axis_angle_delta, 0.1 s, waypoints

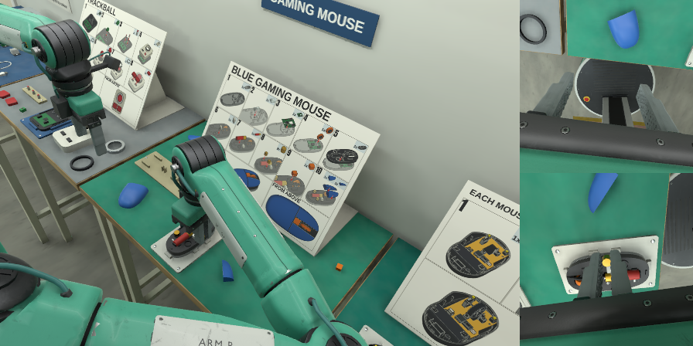R 437 -236 860, 0 0 -100, -100 8 0, 11. L 420 53 982, 0 0 -100, -20 -98 0, 77. Camera 76 -563 1478, 65 37 -67, 55 -83 7

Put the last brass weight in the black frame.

right position: -1.6 2.2 -0.7; rotation: 0.00 0.03 -1.00 2.8; gripper: 0.9
left position: 0.0 0.0 0.0; rotation: -0.01 -0.01 1.00 0.8
